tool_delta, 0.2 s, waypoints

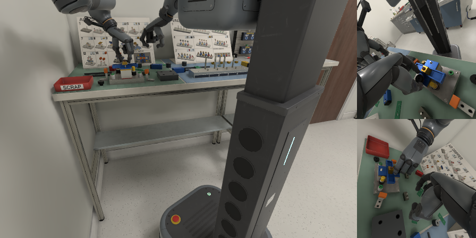R -119 117 918, -1 100 0, -92 -1 40, 21, tips 17 21 108, 26 72 109, 6 44 75, -13 40 67. L -249 160 872, 1 100 0, -97 1 25, 13, tips 17 -29 124, 26 -73 126, 6 -44 75, -13 -40 67. Base. Camera 1104, 0 48 88, 100 -1 0

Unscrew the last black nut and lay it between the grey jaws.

R501500500500500500499t500501500i500500500m500500500r500500500 L501500499500501499492t500495499i499510499m500500498r500500498
